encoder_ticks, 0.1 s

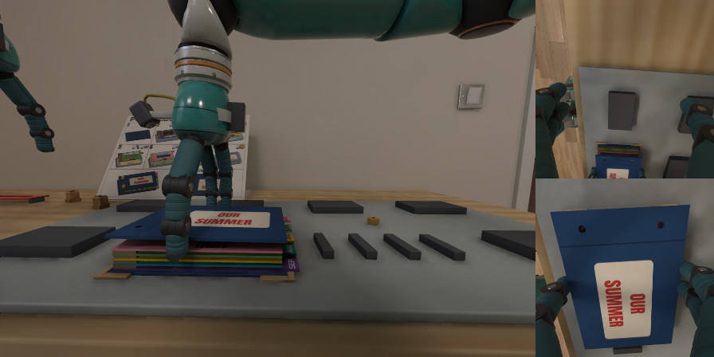R joints 126 32 -79 101 98 -83 96, 412 84 48, 4 5 -100, 100 0 4, 113, tips 0 -66 146, 12 65 147, -12 65 147. L joints 112 104 -65 115 111 -99 -138, 416 361 143, 0 0 -100, 100 1 0, 124, tips 0 71 146, 12 -70 147, -12 -70 146. Torso joints 380. Base. Head 1 6. Camera 187 2 117, 99 2 -10, 2 -100 0
3480,2407,1150,3193,3167,1100,3145,113,0,-66,146,12,65,147,-12,65,147,3317,3226,1306,3362,3313,921,473,124,0,71,146,12,-70,147,-12,-70,146,380,0,0,2048,2061,2114

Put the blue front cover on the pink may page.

3481,2397,1147,3179,3173,1091,3140,99,0,-58,148,12,59,148,-12,59,148,3317,3226,1306,3362,3313,921,473,124,0,72,146,12,-70,146,-12,-70,146,380,0,0,2048,2063,2114
